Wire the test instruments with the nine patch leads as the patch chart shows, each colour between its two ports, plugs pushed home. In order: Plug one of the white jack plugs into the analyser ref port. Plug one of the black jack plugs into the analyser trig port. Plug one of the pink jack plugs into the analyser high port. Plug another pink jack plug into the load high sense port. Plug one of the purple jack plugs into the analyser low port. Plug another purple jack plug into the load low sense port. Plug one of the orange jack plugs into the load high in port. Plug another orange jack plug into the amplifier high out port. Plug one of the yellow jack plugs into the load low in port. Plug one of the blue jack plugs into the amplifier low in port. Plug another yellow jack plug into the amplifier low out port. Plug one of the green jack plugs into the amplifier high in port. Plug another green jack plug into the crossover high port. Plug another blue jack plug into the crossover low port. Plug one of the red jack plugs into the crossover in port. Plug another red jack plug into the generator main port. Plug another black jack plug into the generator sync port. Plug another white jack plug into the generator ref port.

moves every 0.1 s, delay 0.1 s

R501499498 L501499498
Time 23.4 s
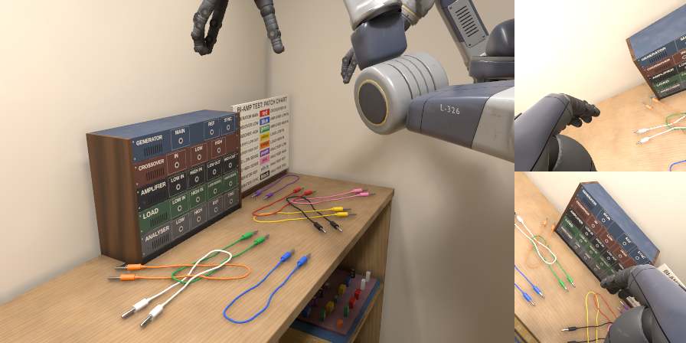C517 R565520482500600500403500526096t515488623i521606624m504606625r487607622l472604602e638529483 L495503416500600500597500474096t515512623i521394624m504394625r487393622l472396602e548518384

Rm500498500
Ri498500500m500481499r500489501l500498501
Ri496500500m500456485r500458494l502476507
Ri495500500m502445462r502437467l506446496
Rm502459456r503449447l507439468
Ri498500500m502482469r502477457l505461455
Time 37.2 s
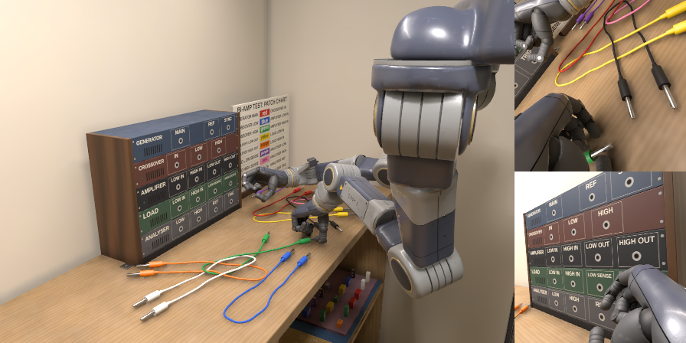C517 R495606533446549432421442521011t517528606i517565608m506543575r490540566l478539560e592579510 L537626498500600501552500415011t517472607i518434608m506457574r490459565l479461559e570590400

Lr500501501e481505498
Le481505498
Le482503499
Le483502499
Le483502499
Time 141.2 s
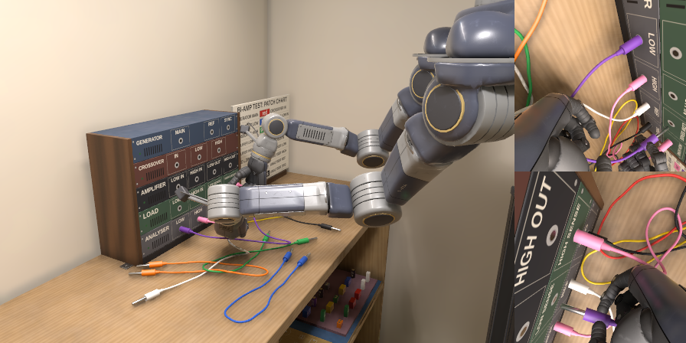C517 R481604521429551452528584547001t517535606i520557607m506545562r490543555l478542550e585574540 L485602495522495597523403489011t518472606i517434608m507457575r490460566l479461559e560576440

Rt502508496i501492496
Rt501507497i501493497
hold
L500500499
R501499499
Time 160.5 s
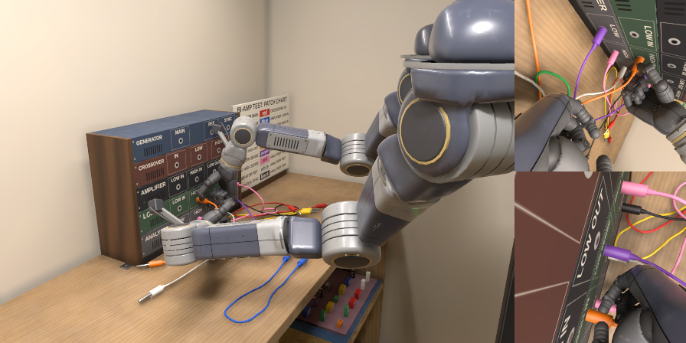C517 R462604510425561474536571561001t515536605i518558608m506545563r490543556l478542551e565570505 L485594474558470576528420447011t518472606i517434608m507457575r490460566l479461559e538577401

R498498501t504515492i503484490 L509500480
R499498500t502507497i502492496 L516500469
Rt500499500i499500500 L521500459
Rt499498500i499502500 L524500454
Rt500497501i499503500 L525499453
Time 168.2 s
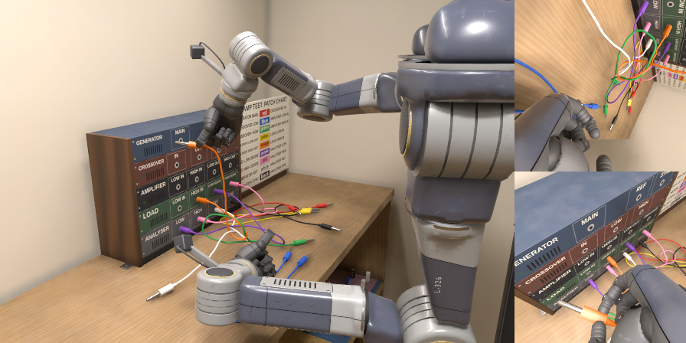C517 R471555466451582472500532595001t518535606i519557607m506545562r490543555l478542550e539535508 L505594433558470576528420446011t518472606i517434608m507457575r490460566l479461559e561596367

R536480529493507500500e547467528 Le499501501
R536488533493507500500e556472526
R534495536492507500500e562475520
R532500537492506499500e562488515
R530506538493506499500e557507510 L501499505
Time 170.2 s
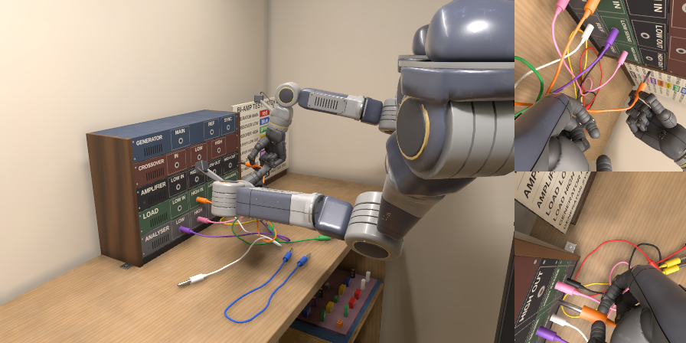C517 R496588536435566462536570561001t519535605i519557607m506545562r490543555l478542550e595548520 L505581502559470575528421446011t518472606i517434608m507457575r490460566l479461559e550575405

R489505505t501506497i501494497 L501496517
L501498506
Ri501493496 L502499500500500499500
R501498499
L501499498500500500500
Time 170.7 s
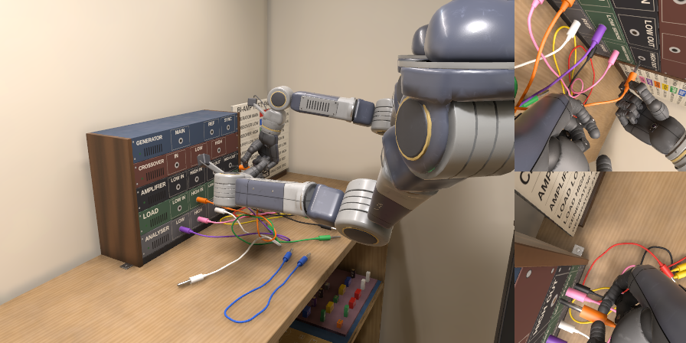C517 R492590539435566463536570561002t519534606i518558608m506545562r490543555l478542550e590548520 L505580508558469575527420446011t518472606i517434608m507457575r490460566l479461559e547570408

hold
hold
hold
hold
R500498497
R498497496
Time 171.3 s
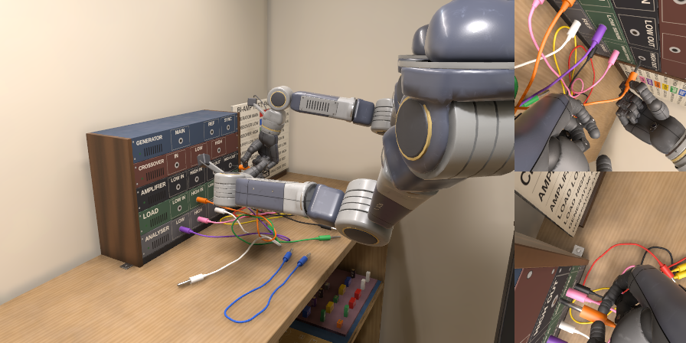C517 R491590539435566463537570561002t519534606i518558608m506545562r490543555l478542550e590548520 L505580508558470575527420446011t518472606i517434608m507457575r490460566l479461559e547570408

R496497498
R496498501
R498499502
R499499502500500501500
R499499501501502502500
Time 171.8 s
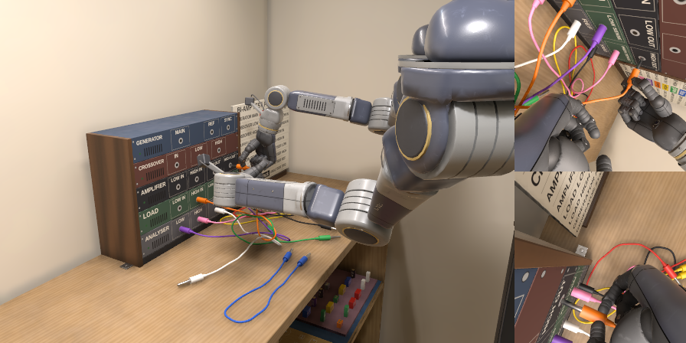C517 R490590539435566463536570561002t519534606i518558608m506545562r490543555l478542550e588548521 L505580508558470575527420447011t518472606i517434608m507457575r490460566l479461559e547570408

R499499501502504504500
R498499501502505505500e505502499
R498499501502505504500
R498499501503505504500
R498499501503505504500
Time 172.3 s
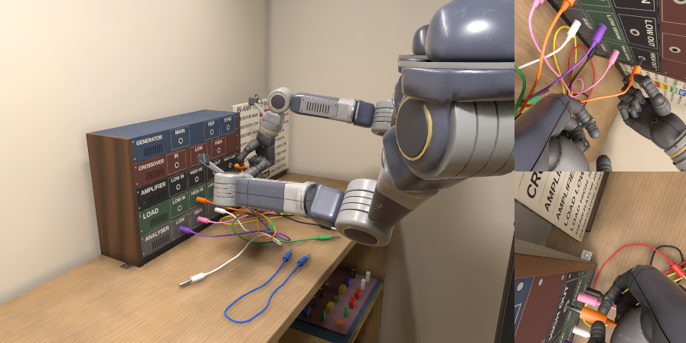C517 R488589541429563469536571561002t519534606i518558608m506545562r490543555l478542550e590549520 L505580508558470575527420446011t518472606i517434608m507457575r490460566l479461559e547570408

R498499500502503503500t500507497i502491495 L500499499
Rt500509496i502490494
Rt501511495i503488493
Rt502513494i503487492
Rt502515492i502484489
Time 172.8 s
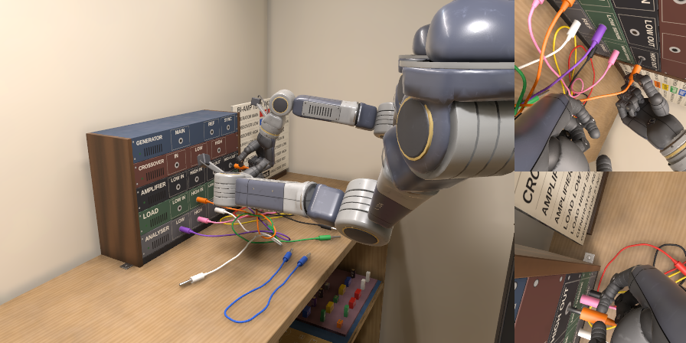C517 R488590541425561474536571561002t518534606i523558609m506545562r490543555l478542550e591551519 L505580508558470575527420446011t518472606i517434608m507457575r490460566l479461559e547570408

R499497499t502516491i499483487
Rt503514492i503484489
Rt503514493i503485490
R499499500t503510495i503488492
R497498502t503512494i502487491
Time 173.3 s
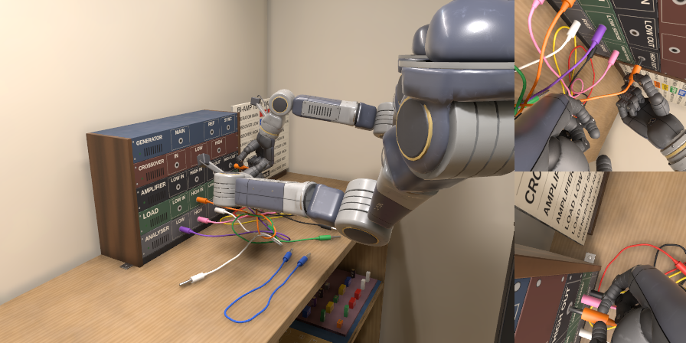C517 R487589541425561474536571561001t517535605i519558608m506545562r490543555l478542550e591551519 L505579508558470575527420446011t518472606i517434608m507457575r490460566l479461559e547570408

R493498504500499500500t503513493i503485490
R490499505t503515492i503484489
R489498505t504516492
R489498506
R488498506
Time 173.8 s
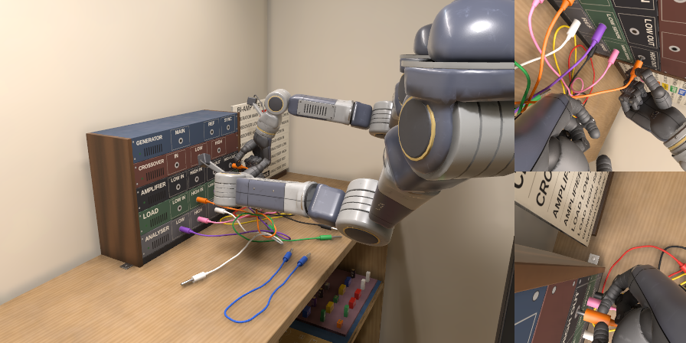C517 R485589543425561473536571561001t515535605i519558608m506545562r490543555l478542550e588550520 L506579508558470575527420446011t518472606i517434608m507457575r490460566l479461559e547570408

R489498506t504515492
hold
R495498502
hold
hold
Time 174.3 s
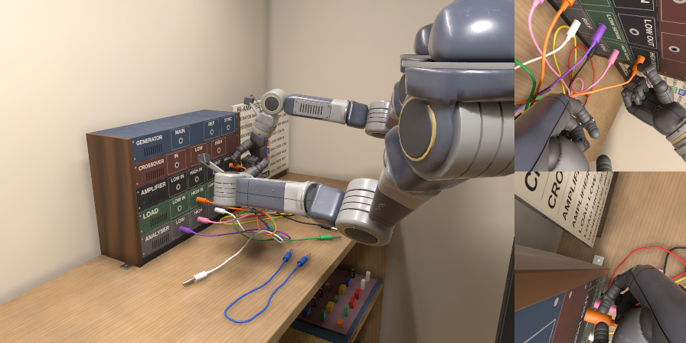C517 R482589544425561474536571561001t515535605i519558608m506545562r490543555l478542550e585550520 L505579508558470575528420446011t518472606i517434608m507457575r490460566l479461559e547570408

R497498501 L493501489500499497500
R500498500t504512494i502487492 L485502478499498495500
R500498499t501504498i500495498 L479504468498498492500
Rt499499500i499501500 L476504460498497490500
Rt499498500i498502500 L474504457498496490500
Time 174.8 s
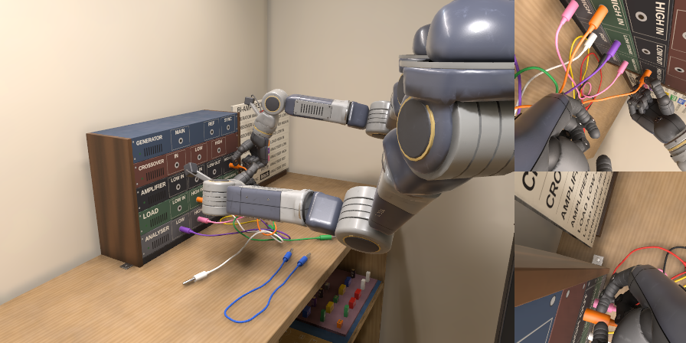C517 R483589544425561474536571561002t515535605i520558608m506545562r490543555l478542550e586550520 L498581498553466578521417449011t518472606i517434608m507457575r490460566l479461559e546573406

R500498500t500496501i500503499 L474504456498497490500e492506494
R507492502t500495501i500504499 L473504456498497490500
R516485504500500499500t502495500i499506499m500499505r500498504l500499503e510491503 L473503456498497490500
R523477501503503496500t503497500i499504500m500499506r500499503e513483505 L475503457498497490500
R527474497506505492500m500501507r500498507l501498506 L477503459498497490500
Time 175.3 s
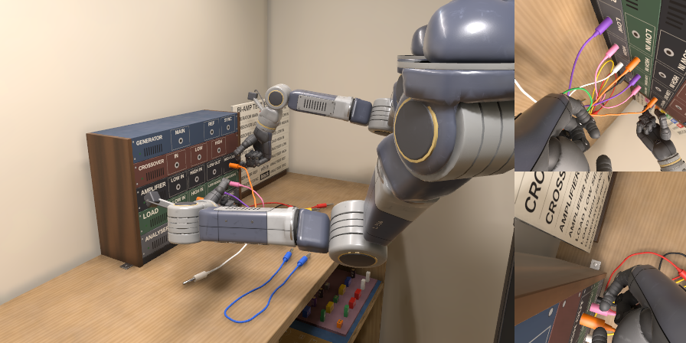C517 R487585546426562475537570561011t515529606i518565607m506544565r490542557l478541552e588548521 L482583474540461583508411454011t518472606i517434608m507457575r490460566l479461559e542577402

R530484493507507489500m500500506r500499504l500499503 L481502467499498492500
R531497492508507488500m500500505l501498503 L486501477499498494500
R532509491508507488500m500499504r500500502l501499503 L493501488
R533517491508508488500e510497499 L498500496
R533521490508508488500r500500502e508498499
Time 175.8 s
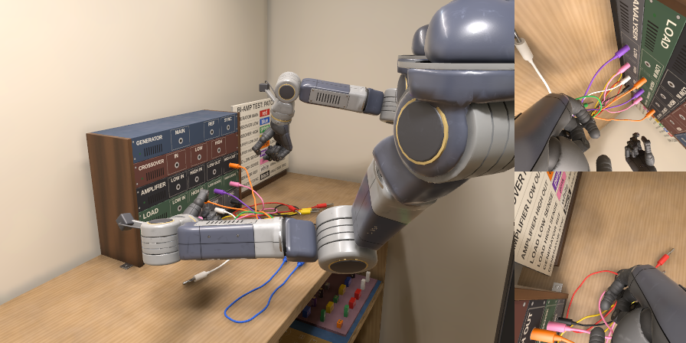C517 R504583543438578494558551564012t517528606i518566607m506544574r490541563l479539558e596541522 L474584461532459585499410457011t518472606i517434608m507457575r490460566l479461559e536578399

R533521490508507488500r500500502l500500501e506499499
R533521490508507487500e504502499
R532522490508507487500e501503499
R528525491508507488500e496506499
R523529493508508488500e490509500
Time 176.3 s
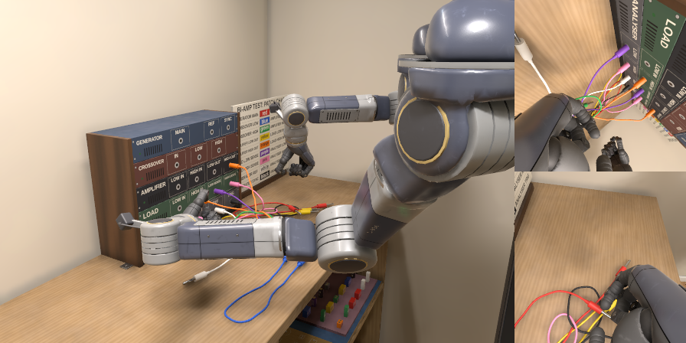C517 R523596539459590515576525560012t517528606i518566607m506543574r490541565l479539559e600542521 L474584461532459585500410456011t518472606i517434608m507457575r490460566l479461559e536578399

R518532493507507488500e485511500
R513532494507507489500e481514499
R510526496506506492500e483513498
R507518497504504494500
R505509497
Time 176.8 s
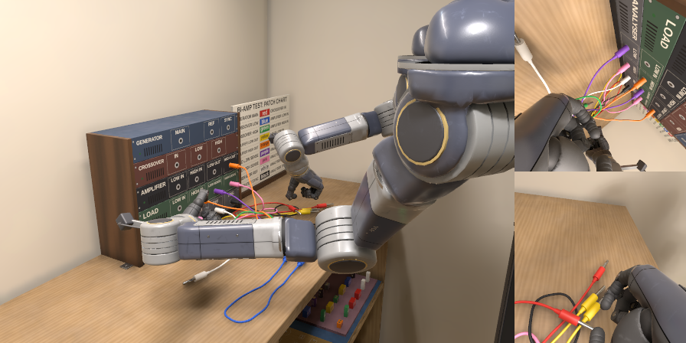C517 R532612538479593531586502552012t517528606i518566607m506543574r490541565l479539559e593548520 L474584461532459585500410457011t518472606i517434608m507457575r490460566l479461559e536578399

R502502498501500499500
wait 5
L500499499
hold
hold
hold
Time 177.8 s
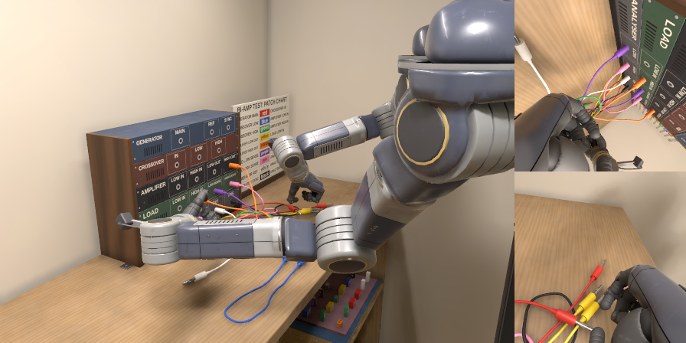C517 R532614538481593532586500551012t517528606i518566607m506543574r490541565l479539559e591549520 L474584462532459585500410456011t518472606i517434608m507457575r490460566l479461559e536578399

R497501507500501500500
R492505517
R489512522500501500500
R488516523
R492518516e488503499
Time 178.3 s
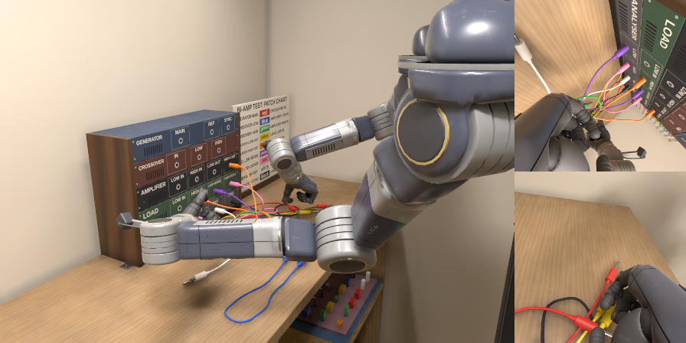C517 R529618546482593532587500550012t517528606i518566607m506543574r490541565l479539559e588550520 L474584462532459585500410457011t518472606i517434608m507457575r490460566l479461559e536578399

R497517507 L501499498
R499514501
R500511499
hold
R501501499r500500501
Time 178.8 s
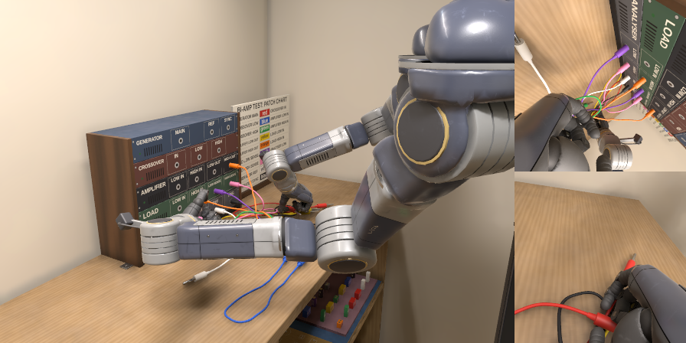C517 R527626549482593533587500550012t517528606i518566607m506543574r490541565l479539559e584553519 L474584461532459585500410456011t518472606i517434608m507457575r490460566l479461559e536578399

Rt500505500i500495500
hold
Ri500495500
Rt501501500i501495500
Rt500497500i500495500
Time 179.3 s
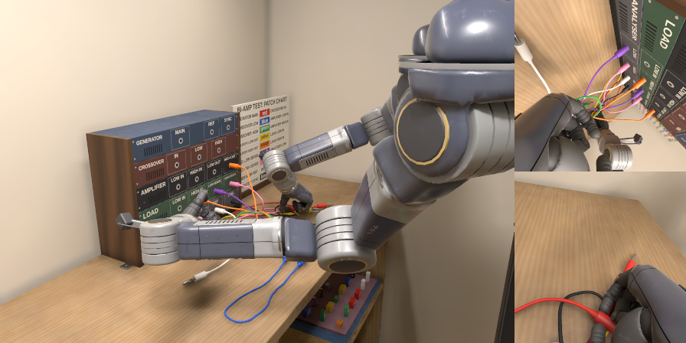C517 R527626549482593532587500550005t517532606i518561608m506543574r490540566l479539559e584553519 L474584461532459585500410456011t518472606i517434608m507457575r490460566l479461559e536578399

Rt500498500i500499500
Rt501506497i501496497m500500499r500500499l500501499
Rt501513494i502490493m500500497r500500497l500501498
Rt502518491i503484490l501500497
Rt502515493m500500497r500500497l501501497
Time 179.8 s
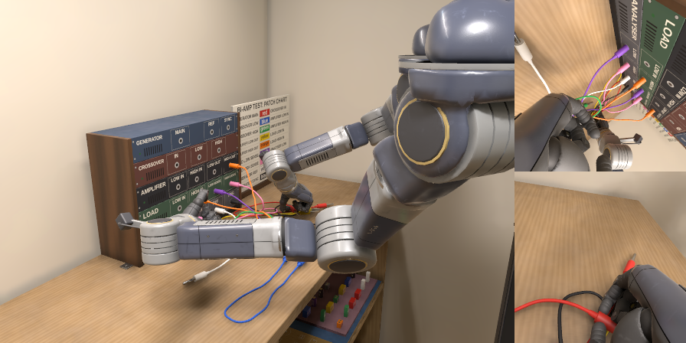C517 R527626549482593532587499550002t518534605i519557606m507544572r490540564l479539558e584553519 L474584461532459585500410456011t518472606i517434608m507457575r490460566l479461559e536578399

R500501498t502515493m500500497r500500497
Rt502515493m500500497r500500497l500500498
Ri502484491m500500497r500500497l500500498
Rm500500497l500500498
Ri502484490m500500497r500501497l500501498
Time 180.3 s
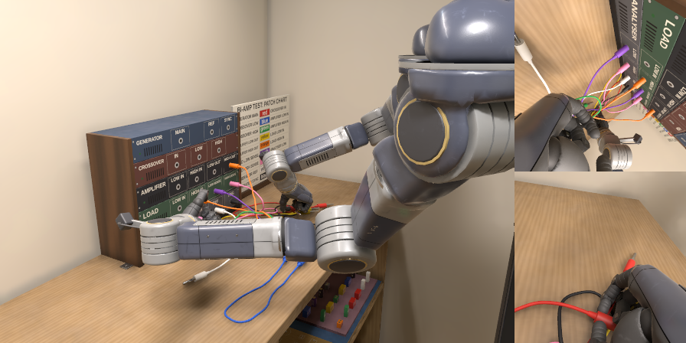C517 R527626549482593532587500550000t518535605i519557607m507544568r490540560l479540554e584553519 L474584461532459585500410456011t518472606i517434608m507457575r490460566l479461559e536578399

hold
Rt502515492m500500497r500501498l500501498
hold
hold
Rm500501499r499501499l500501499
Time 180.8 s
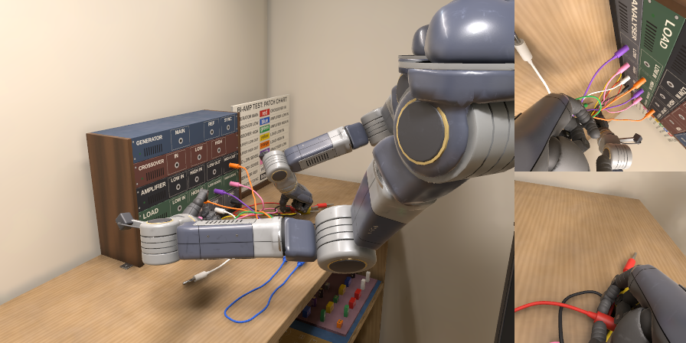C517 R526626549481593532587500550001t517535605i519557608m507544563r490541557l478541551e584553519 L474584461532459585500410456011t518472606i517434608m507457575r490460566l479461559e536578399

R502497499
R504488501
R507479504501499500500t502513493i502486491m500501500r500501499
R511479509500493500500t502508496i501490494m500501499
R515485512500487500500t502505498i501493496r500501499e525481505
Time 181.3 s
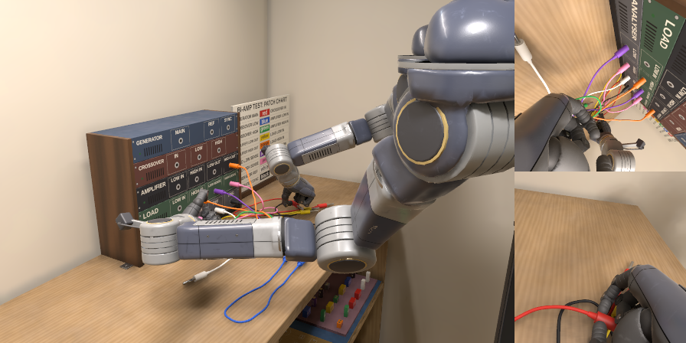C517 R528621551481593532585500552001t517535605i519557608m507545563r490543556l478542551e587551519 L474584461532459585500410456011t518472606i517434608m507457575r490460566l479461559e536578399

R515492511500484500500
R513497509500483500500
R511499509500483500500m500500501
R511499508500482500500t501506497
R512499508500482500500e525486496
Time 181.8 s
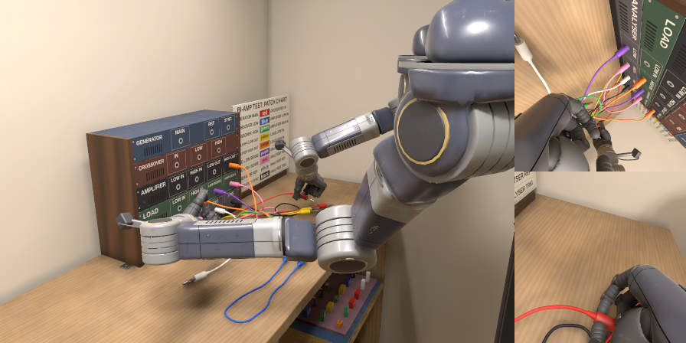C517 R535618556473593525568500574002t518534606i520557608m507546562r490543555l478542550e602543520 L474584461532459585500410456011t518472606i517434608m507457575r490460566l479461559e536578399

R512500508500482500500e523484496
R511499509500483500500e522485495
R511499509500483500500t501508496i501490494e521486494
R511499508500482500500t501506497i500492495e519484494
R512499509500482500500t502507497i501491495
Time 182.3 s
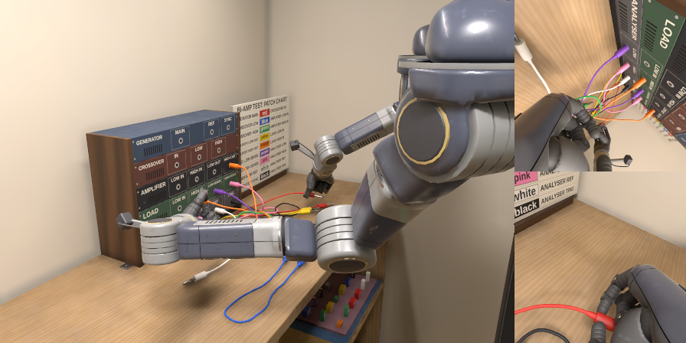C517 R541619561467593514539500592002t518534606i519557608m506546563r490543555l478542550e615535517 L474584461532459585500410456011t518472606i517434608m507457575r490460566l479461559e536578399

R512499509500483500500t501507497
R511499508500483500500
R511499509500482500500
R511499509500482500500t501506497i501492495e501480501
R511499509500482500500t501508496i501491494e495478503
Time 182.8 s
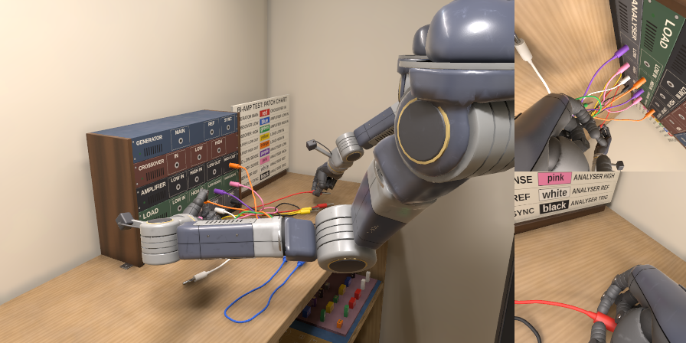C517 R547619567465594501502500600002t518534606i519557608m506546563r490543555l478542550e623526514 L474584461532459585500410456011t518472606i517434608m507457575r490460566l479461559e536578399

R511499508500482500500t502510495i502489493e490478505
R510499508500483500500t502508496i502491495
R510499508500483500500t502507497
R509500508500485500500t502509496i499490494
R508503506500488500500t501506497i499492495
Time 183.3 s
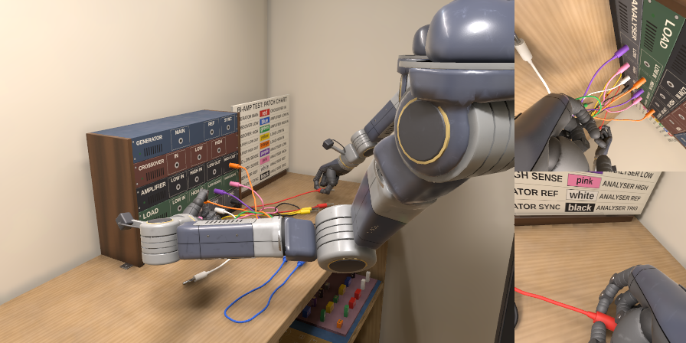C517 R552619571467594490471500596002t518534606i521557608m506546563r490543555l478542550e617515517 L474584461532459585500410456011t518472606i517434608m507457575r490460566l479461559e536578399

R505509503500492500500t502508496i500491494
R502514500t501506497i500492496
R501516499500499500500t501506497
R501514499
R501508498
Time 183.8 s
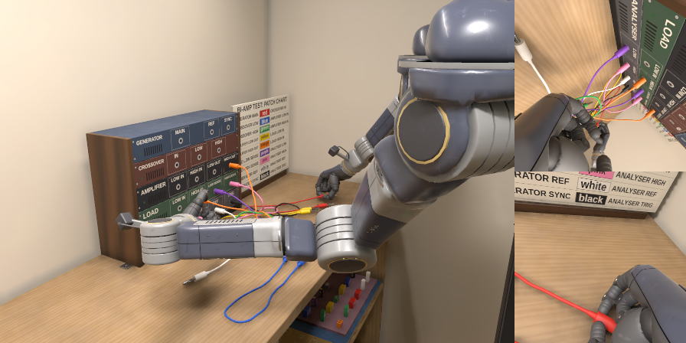C517 R555625573469594485459501591002t518534606i518557608m506546563r490543555l478542550e614518519 L474584461532459585500410457011t518472606i517434608m507457575r490460566l479461559e536578399

hold
R501499499
hold
Rt500504498i501494497 L501499499500501501500
Rt500501499i500498499 L501500501501503504500
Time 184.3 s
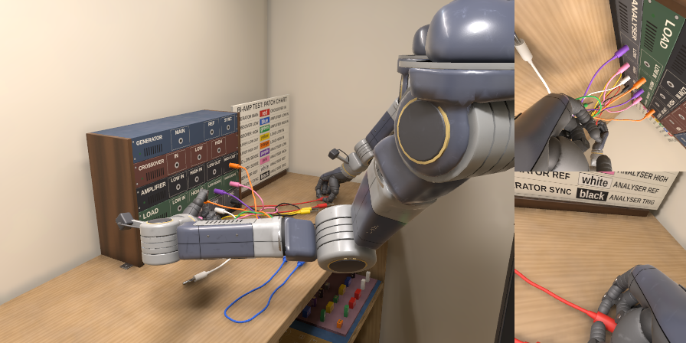C517 R555628573469594485459500591002t518534606i518557608m506546563r490543555l478542550e614520519 L474584461532459585500410457011t518472606i517434608m507457575r490460566l479461559e536578399

Rt500499500i500501500 L501500502501504508500
Rt500497500i500502500 L500500504500506512500
R500496499t500496501i500503499 L501500505500508515500
R500486499t500495501i499505500r500500501 L501500505500508516500
R497475496500502501500t499496500i499506500m500499505r500499502l500499501 L501500506500508516500
